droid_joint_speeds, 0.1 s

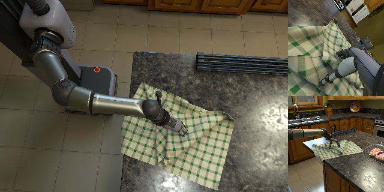R joints 125 52 40 62 -75 -46 22, 629 -419 928, 3 -1 -100, 96 -29 4, 81, tips 12 -11 103, 18 89 104, 4 90 105, -10 90 102. Torso joints 661. Camera 519 -581 1767, -2 32 -95, 100 7 0

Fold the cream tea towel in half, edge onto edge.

[0.00, 0.00, 0.00, 0.00, 0.00, 0.00, 0.00, 0.00, 0.000, 0.000, 0.000, 0.000, 0.000, 0.000, 0.000, 0.000, 0.000, 0.000, 0.000, 0.000, 0.000]
